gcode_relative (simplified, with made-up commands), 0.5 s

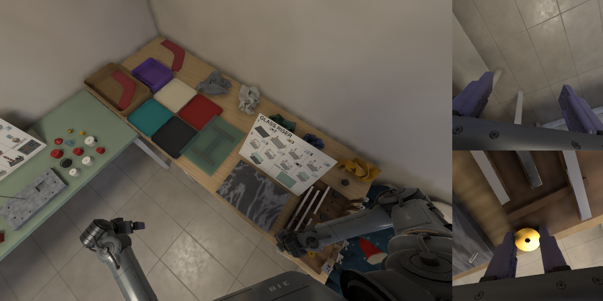R 52 -249 32, 0 0 -100, -94 -33 0, 34. L 305 395 162, 0 0 -100, 0 100 0, 94. Base. Head -17 68. Camera 215 -17 986, 36 -11 -92, -30 -96 0

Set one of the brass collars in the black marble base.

T1 G91 G1 X41.3 Y28.9 Z34.0 A0.0 B0.0 C10.0 S23.0
